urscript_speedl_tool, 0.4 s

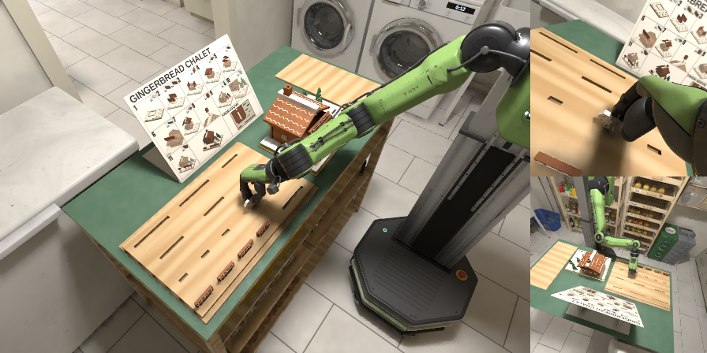R -45 785 547, -10 99 -12, -79 0 61, 4, tips 15 35 124, 24 54 125, 6 53 125, -10 40 59. Base. Camera 836, -1 78 62, 100 1 0

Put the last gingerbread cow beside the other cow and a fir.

speedl(in_tool([0.005, 0.001, -0.032, 0.00, 0.00, 0.00]), a=5)
rq_move(255)
set_thumb([0.000, 0.000, 0.000])
set_index([0.000, 0.000, 0.000])
set_middle([0.000, 0.000, 0.000])
set_ring([0.000, 0.003, -0.004])
set_base([0.000, 0.000, 0.000])
